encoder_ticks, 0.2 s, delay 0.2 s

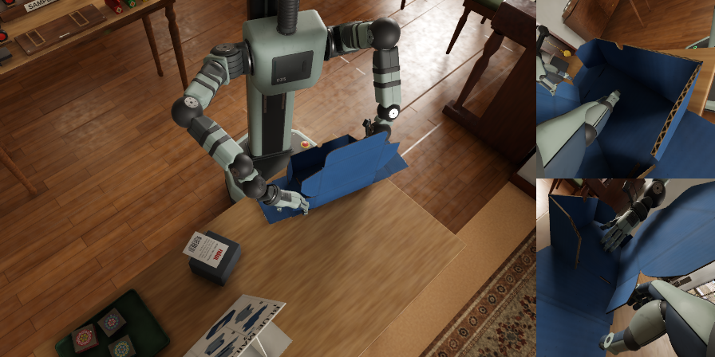R joints 107 40 59 84 27 -34 -104, 555 -128 818, 3 12 -99, 23 97 13, 62, tips 13 2 105, 17 76 105, 3 76 105, -11 77 102. L joints 137 -1 -1 108 -25 -24 -73, 453 134 796, -2 27 -96, -9 96 27, 25, tips 47 -87 62, 22 -121 81, 3 -130 85, -14 -122 82. Torso joints 605. Base. Camera 1161 -399 2017, -52 16 -84, 28 96 1
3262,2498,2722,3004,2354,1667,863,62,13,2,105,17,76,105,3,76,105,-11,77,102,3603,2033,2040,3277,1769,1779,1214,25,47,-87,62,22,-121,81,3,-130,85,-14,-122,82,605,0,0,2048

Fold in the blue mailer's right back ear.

3235,2546,2740,3074,2292,1650,837,61,13,2,105,18,77,105,3,76,106,-10,77,102,3598,2019,2040,3273,1782,1775,1221,10,47,-87,62,22,-121,81,4,-119,96,-14,-122,82,605,0,0,2048
